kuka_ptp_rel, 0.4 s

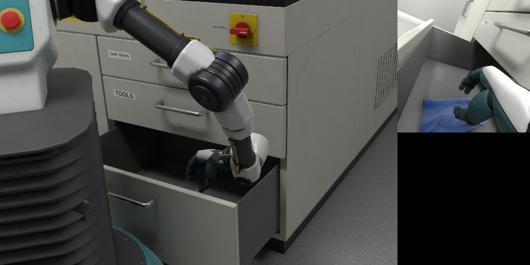R joints -22 44 72 -19 51 50, 241 -401 303, 19 37 -91, 86 39 34, 33, tips 15 24 124, 24 72 125, 6 72 125, -10 41 66, -21 39 59. Torso joints 19. Camera -1017 -198 1030, 90 -15 -41, -19 -98 -6

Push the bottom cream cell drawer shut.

PTP_REL {A1 -2.51, A2 1.35, A3 0.29, A4 0.92, A5 5.30, A6 -3.45}
GRIP(32.3)
SET_thumb({thumb_x 0.1, thumb_y -0.5, thumb_z -0.1})
SET_index({index_x 0.2, index_y -0.4, index_z 0.2})
SET_ring({ring_x 0.0, ring_y -1.1, ring_z -0.2})
SET_little({little_x -0.2, little_y -1.3, little_z 0.0})
